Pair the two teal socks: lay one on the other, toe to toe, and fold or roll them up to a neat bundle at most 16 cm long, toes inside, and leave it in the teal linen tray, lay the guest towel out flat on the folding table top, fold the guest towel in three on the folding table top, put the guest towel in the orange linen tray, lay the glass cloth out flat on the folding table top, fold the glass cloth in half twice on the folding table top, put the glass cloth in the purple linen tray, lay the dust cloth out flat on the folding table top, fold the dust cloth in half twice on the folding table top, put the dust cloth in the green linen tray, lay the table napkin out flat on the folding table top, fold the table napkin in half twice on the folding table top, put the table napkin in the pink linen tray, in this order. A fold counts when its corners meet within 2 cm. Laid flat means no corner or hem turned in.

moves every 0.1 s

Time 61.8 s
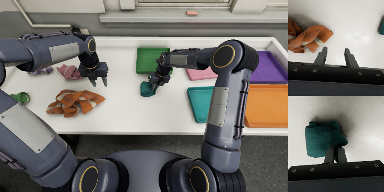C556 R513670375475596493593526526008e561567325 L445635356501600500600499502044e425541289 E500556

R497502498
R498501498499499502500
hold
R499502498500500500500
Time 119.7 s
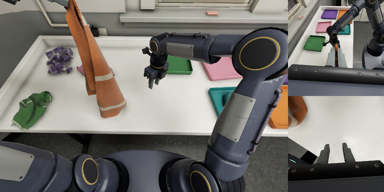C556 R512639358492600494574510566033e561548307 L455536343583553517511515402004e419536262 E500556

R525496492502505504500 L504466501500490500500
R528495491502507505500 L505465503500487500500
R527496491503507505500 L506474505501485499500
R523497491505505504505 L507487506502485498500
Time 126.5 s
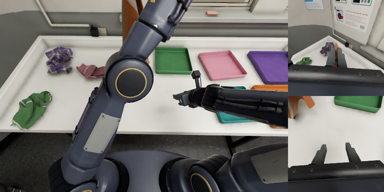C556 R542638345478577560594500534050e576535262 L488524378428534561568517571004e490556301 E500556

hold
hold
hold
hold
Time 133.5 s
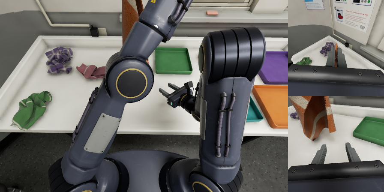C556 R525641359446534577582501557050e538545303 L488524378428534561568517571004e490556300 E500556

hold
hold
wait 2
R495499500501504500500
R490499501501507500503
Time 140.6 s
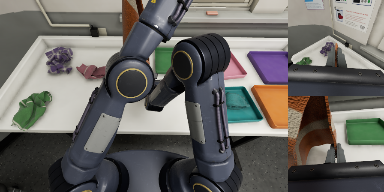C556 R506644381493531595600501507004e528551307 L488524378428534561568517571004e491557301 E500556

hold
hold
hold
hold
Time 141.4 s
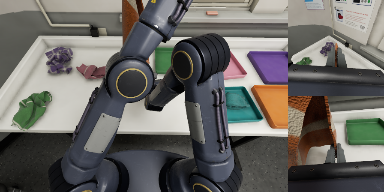C556 R506644381493531595600501507004e528551307 L488524378428534561568517571004e491557301 E500556

hold
hold
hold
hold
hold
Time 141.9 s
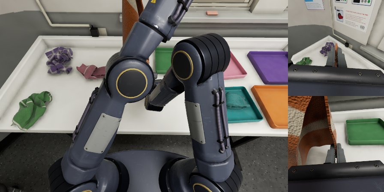C556 R506644381493531595600501507004e528551307 L488524378428534561568517571004e491557301 E500556

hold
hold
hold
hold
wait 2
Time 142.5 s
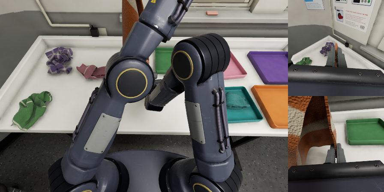C556 R506644381493531595600501507004e528551307 L488524378428534561568517571004e491557301 E500556

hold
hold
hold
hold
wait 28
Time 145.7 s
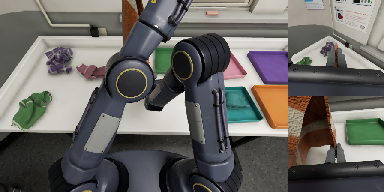C556 R506644381493531595600501507004e528551307 L488524378428534561568517571004e491557301 E500556

R504496498499498497500 L498500501500503501500
R509493497497497494500 L496501499499507502500
R513489497496495492500 L490503496498511502500
R516486497495494490500 L490505494497515502500
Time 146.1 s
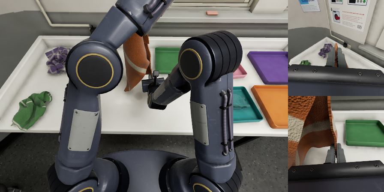C556 R509641381491535593599494512004e532548304 L487524378433533567574519565004e473547300 E500556

R519485497494493489500 L490506496497516503500
R519485497493493489500 L490506497497516503500
R519485497493493489500 L490507497497516503500
R518484496493493489500 L491507497497516503500
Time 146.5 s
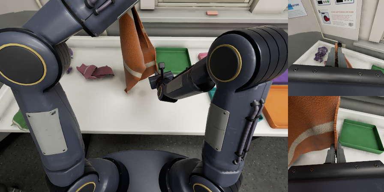C556 R517635380488545589595480523004e542540295 L483527377448533579585525546004e451540295 E500556

R518484496494493489500 L491508497497516504500
R518484497494493489500 L491509497497516504500
R517484498493493488500 L491509498497517503500
R517483498493493488500 L491509498497517503500
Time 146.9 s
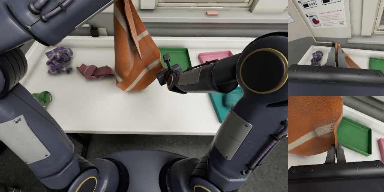C556 R523630379488553584589469533004e549535285 L479531377463533587591531527004e436537287 E500556

R516484498494493489500 L491508498497516503500
R517484498494493489500 L492509498497516504500
R517484499494493489500 L492510498497516504500
R515483499494494489500 L492510498498516503500
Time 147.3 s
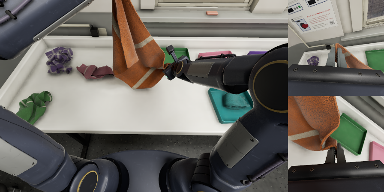C556 R530623379489563577579459545004e548533276 L476535377482536592593536504004e425536277 E500556

R516483499494494489500 L492510498498517503500
R515483499494494490500 L492510498497516504500
R516483499495495491500 L493511498497516504500
R516483499495495491500 L493512499497516504500
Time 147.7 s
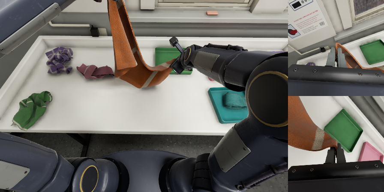C556 R537616379492571570568452556004e544532272 L473540377501539592589541482004e420536265 E500556

R516483498495494490500 L492513499497517503500
R516482499495494490500e495501496 L493513499497517503500
R516482499495495491500 L493513500497517504500
R516482499495495491500 L493514500497516504500
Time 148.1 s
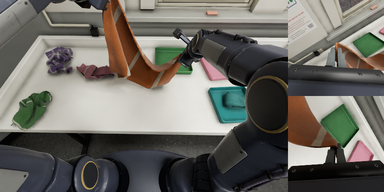C556 R544608378497577564555448566004e542532269 L469546377523544587579544457004e420536258 E500556

R516482500495494491500 L493514500498516504500
R515482500495494491500 L494515499498517504500
R515482499495494491500 L494515500497517504500
R514481499495495490500 L494516500497517503500
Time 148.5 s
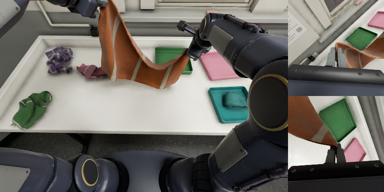C556 R550602379501581558543447573004e543532270 L466551377537548580567546441004e420536257 E500556

R514482500495495490500 L494517500498516503500
R514482499494494491500 L493516500498516504500
R515481499494494491500 L494517500497517504500
R515481500495494491500 L495517500497517504500
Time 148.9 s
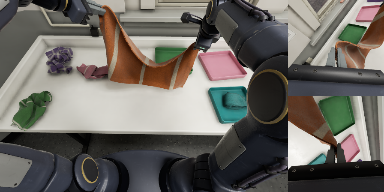C556 R556594379508585552530448580004e544532271 L463558378552553567549546426004e418537263 E500556

R514481500495494491500 L495518501498516504500e486509523
R514481500495495491500 L494518501498516503500e485511525
R513481500495495491500 L493519501497516503500
R513481500495494491500 L494519501497517504500
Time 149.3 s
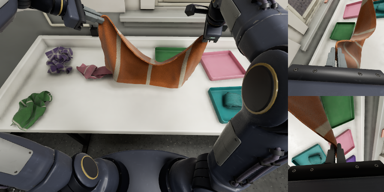C556 R561587379516587547517451586004e543533274 L461566379563558552529545415004e412541272 E500556

R513480500495494491500 L495520502498516504500
R513480499495494491500e494502510 L495520502498516504500
R510484499496496492500e494502509 L496516501498512503500
R508489499497497494500e496502507 L498511500498509502500
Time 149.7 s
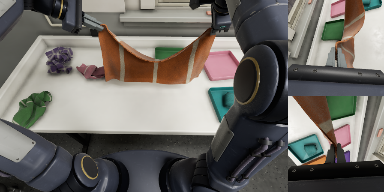C556 R567578379524588542502457590004e542533277 L458575380570563534505543410004e408546282 E500556

R504494499 L500505499499505501500
hold
hold
hold
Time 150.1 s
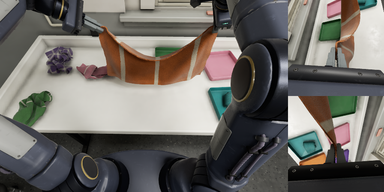C556 R568577379525588541500458591004e542534278 L458577380571564530501542409004e407547285 E500556

hold
R501499499
R502499499
hold
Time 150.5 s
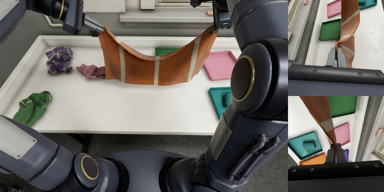C556 R568577380526588541500458591004e542534278 L458577380571564530501542409004e407547285 E500556

hold
hold
hold
hold
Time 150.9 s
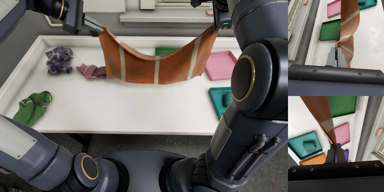C556 R568577380525588541500458591004e542534278 L458577380571564530501542409004e407547285 E500556

hold
hold
hold
hold
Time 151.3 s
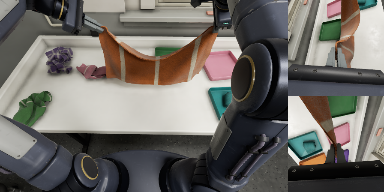C556 R568577380525588541500458591004e542534278 L458577380571564530501542409004e407547285 E500556

hold
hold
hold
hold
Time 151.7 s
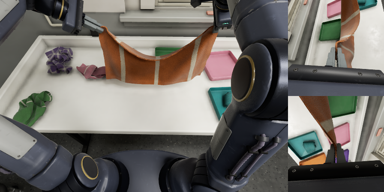C556 R568577380525588541500458591004e542534278 L458577380571564530501542409004e407547285 E500556

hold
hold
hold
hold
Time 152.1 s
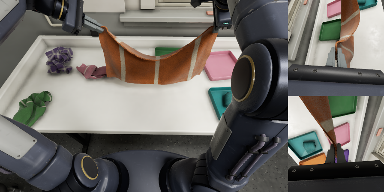C556 R568577380525588541500458591004e542534278 L458577380571564530501542409004e407547285 E500556

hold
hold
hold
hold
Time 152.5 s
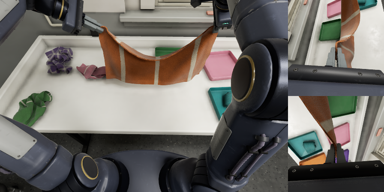C556 R568577380525588541500458591004e542534278 L458577380571564530501542409004e407547285 E500556

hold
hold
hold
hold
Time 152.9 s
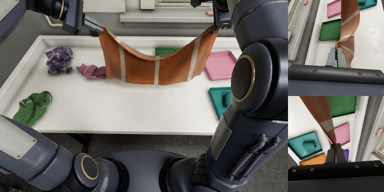C556 R568577380525588541500458591004e542534278 L458577380571564530501542409004e407547285 E500556

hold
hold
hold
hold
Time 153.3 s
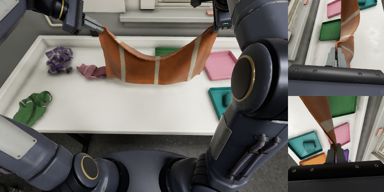C556 R568577380525588541500458591004e542534278 L458577380571564530501542409004e407547285 E500556

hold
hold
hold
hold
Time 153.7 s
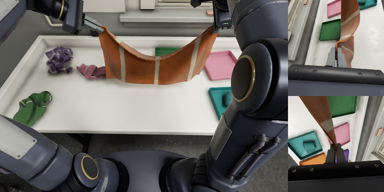C556 R568577380525588541500458591004e542534278 L458577380571564530501542409004e407547285 E500556

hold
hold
R501500499
R503501502501500500500 L500501501
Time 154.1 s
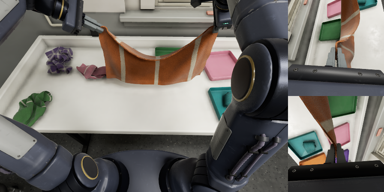C556 R568577380525588541500458591004e542534278 L458577380571564530501542409004e407547285 E500556

R505502505502500500500 L499502505502501501500
R506504509503500500500 L498504509503501501500
R507505511503500500500 L498504511503500500500
R508506512503500500500 L498505513503500500500
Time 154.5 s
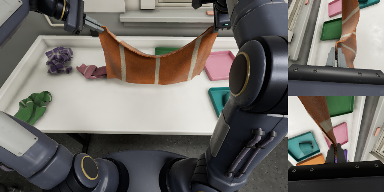C556 R571579384526586544500455589004e542534281 L457579384571563532500545411004e407549287 E500556

R508506513504500500500 L498505513504500500500
R508506514504499500500 L497505513504500500500
R509505513504500500500 L497505512504500500500
R509505513504500500500 L498505513504500501500
